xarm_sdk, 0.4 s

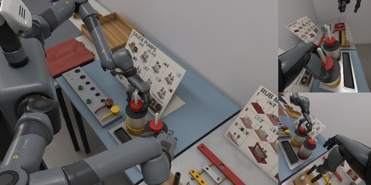R 431 -355 1143, 12 24 -96, 68 68 26, 73, tips 16 2 123, 28 91 125, 6 91 124, -13 40 66. L 452 -53 1042, -25 -28 -93, -73 68 0, 48, tips 18 -12 124, 26 -76 125, 6 -76 124, -13 -42 57. Base. Camera 195 -784 1967, 23 63 -74, 94 -35 0
right.set_servo_cartesian([430.6, -355.4, 1143.2, 165.0, -4.8, 136.2])
right.set_gripper_position(642)
right.move_thumb(16.2, 2.1, 123.4)
right.move_index(27.6, 90.8, 124.8)
right.move_middle(5.6, 91.4, 124.4)
right.move_ring(-13.1, 40.5, 66.3)
left.set_servo_cartesian([452.1, -53.5, 1042.1, -179.8, -22.2, -132.9])
left.set_gripper_position(428)
left.move_thumb(17.7, -11.6, 123.5)
left.move_index(26.2, -76.4, 124.7)
left.move_middle(5.6, -76.4, 124.1)
left.move_ring(-13.5, -42.2, 57.0)
base.move(0.0, 0.0, 0.0)

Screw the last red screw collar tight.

right.set_servo_cartesian([430.8, -354.9, 1143.3, 165.0, -4.8, 136.2])
right.set_gripper_position(640)
right.move_thumb(16.4, 2.2, 123.4)
right.move_index(28.1, 90.6, 124.8)
right.move_middle(5.6, 91.2, 124.4)
right.move_ring(-13.3, 40.4, 66.0)
left.set_servo_cartesian([454.3, -52.0, 1040.2, -180.2, -22.0, -145.3])
left.set_gripper_position(296)
left.move_thumb(16.7, -28.6, 121.5)
left.move_index(25.3, -66.7, 122.9)
left.move_middle(5.6, -68.2, 122.2)
left.move_ring(-13.4, -42.7, 56.5)
base.move(0.2, 0.0, 0.0)
